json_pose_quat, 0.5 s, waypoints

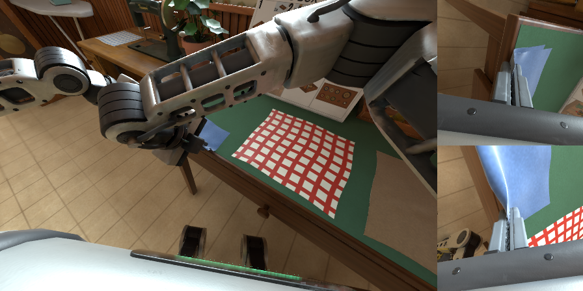R 341 87 804, 47 -27 -84, 74 -40 54, 3. L 433 258 806, 48 -26 -84, 74 -40 55, 2. Base. Head 8 52. Camera 114 10 1101, 61 9 -79, 14 -99 0
{"right": {"position": [0.341, 0.087, 0.804], "rotation": [0.246, 0.823, 0.492, 0.141], "gripper": 0.003}, "left": {"position": [0.433, 0.258, 0.806], "rotation": [0.247, 0.822, 0.492, 0.146], "gripper": 0.002}, "base": [0.000, 0.000, 0.000], "head": [0.139, 0.906]}

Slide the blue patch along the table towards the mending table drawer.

{"right": {"position": [0.335, 0.090, 0.799], "rotation": [0.260, 0.819, 0.490, 0.148], "gripper": 0.006}, "left": {"position": [0.427, 0.262, 0.800], "rotation": [0.260, 0.819, 0.489, 0.153], "gripper": 0.000}, "head": [0.137, 0.906]}
